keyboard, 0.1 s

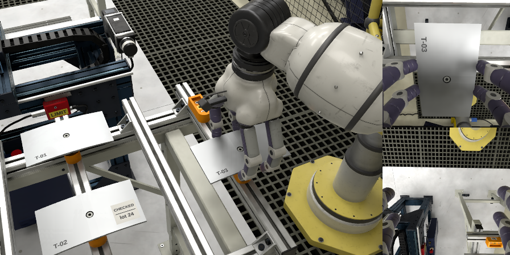R 223 547 1196, 0 100 0, 43 0 -90, 202, tips 29 -117 235, 29 116 235, -29 116 235, -29 -116 235. L 125 701 608, 0 100 0, -40 0 92, 112, tips 29 70 235, 29 -67 235, -29 -67 235, -29 70 234. Camera 783, 1 72 69, 100 -1 0

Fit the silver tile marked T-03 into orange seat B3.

L> f1 x15
